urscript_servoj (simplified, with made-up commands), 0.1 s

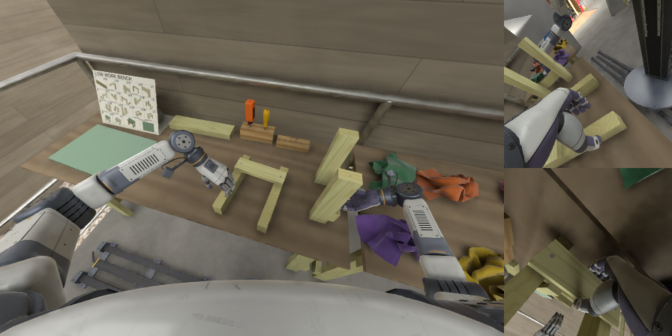R joints 5 39 6 69 97 -89 78, 473 -351 78, 20 97 10, 7 9 -99, 58, tips 20 18 126, 21 91 126, 4 90 128, -13 95 122, -28 95 107. L joints 50 42 -61 98 96 -79 -69, 454 125 132, 0 0 -100, 40 92 0, 58, tips 15 -11 124, 21 -83 126, 4 -83 125, -12 -83 121, -27 -86 109. Torso joints 740. Base. Head 0 52. Camera 126 -1 685, 62 0 -79, 0 -100 0
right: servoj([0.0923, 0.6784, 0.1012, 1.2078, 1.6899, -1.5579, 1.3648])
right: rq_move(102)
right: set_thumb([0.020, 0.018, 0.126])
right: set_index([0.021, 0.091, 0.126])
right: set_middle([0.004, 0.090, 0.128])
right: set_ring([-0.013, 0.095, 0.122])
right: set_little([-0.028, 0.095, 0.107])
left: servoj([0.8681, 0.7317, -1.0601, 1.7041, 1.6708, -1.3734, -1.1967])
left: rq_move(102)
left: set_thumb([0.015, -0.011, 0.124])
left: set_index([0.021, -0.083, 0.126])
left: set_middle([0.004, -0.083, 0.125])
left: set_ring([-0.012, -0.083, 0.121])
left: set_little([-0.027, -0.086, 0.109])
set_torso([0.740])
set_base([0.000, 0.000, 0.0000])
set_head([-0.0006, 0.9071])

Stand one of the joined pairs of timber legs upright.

right: servoj([0.1157, 0.6658, 0.0913, 1.1553, 1.6980, -1.5729, 1.3223])
right: rq_move(142)
right: set_thumb([0.022, 0.058, 0.113])
right: set_index([0.021, 0.066, 0.125])
right: set_middle([0.005, 0.068, 0.124])
right: set_little([-0.028, 0.096, 0.107])
left: servoj([0.8683, 0.7300, -1.0603, 1.7000, 1.6716, -1.3740, -1.1990])
left: set_ring([-0.012, -0.084, 0.121])
left: set_little([-0.027, -0.087, 0.109])
set_head([-0.0029, 0.9071])
